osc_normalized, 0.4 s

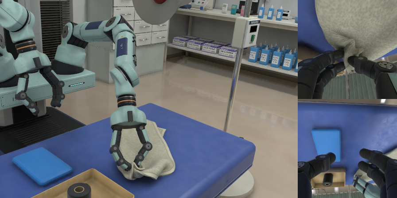R 548 -250 171, 33 9 -94, 2 99 10, 49, tips 0 -37 177, 15 35 178, -15 35 178. L 857 -154 53, 52 -35 -78, 57 82 1, 3, tips 0 12 174, 15 -14 177, -15 -14 178. Camera 1395 -732 569, -60 71 -36, 74 66 7

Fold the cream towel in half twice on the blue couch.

[0.000, 0.000, 0.000, 0.000, 0.000, 0.000, 0.34, 0.000, 0.000, 0.000, 0.000, 0.000, 0.000, 0.000, 0.000, 0.000, -0.003, 0.002, 0.041, 0.000, 0.000, 0.000, 0.35, 0.000, 0.183, 0.042, 0.000, -0.149, 0.025, 0.000, -0.160, 0.029]
